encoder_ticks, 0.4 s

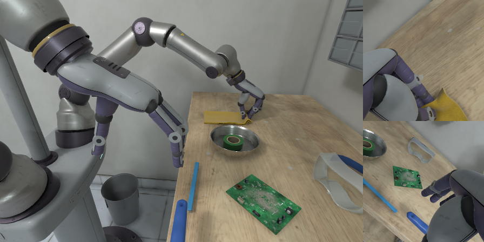R joints -17 -12 129 -43 39 37, 382 -278 188, 0 0 -100, 100 2 0, 106, tips 16 -12 136, 28 115 137, 6 116 138, -18 116 134. L joints -11 49 75 -45 28 34, 718 158 23, 0 0 -100, -100 10 0, 2, tips 16 -32 136, 22 -51 137, 6 -52 136, -12 -53 134. Camera 453 -533 372, 0 88 -47, 100 0 0
1860,1906,3514,1562,2486,2468,106,16,-12,136,28,115,137,6,116,138,-18,116,134,1917,2611,2896,1535,2369,2438,2,16,-32,136,22,-51,137,6,-52,136,-12,-53,134

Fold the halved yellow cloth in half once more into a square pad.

1859,1906,3514,1562,2486,2468,106,16,-12,136,28,115,137,6,116,138,-18,116,134,1900,2555,2926,1555,2396,2423,0,19,-62,126,21,-35,129,5,-44,133,-12,-52,134
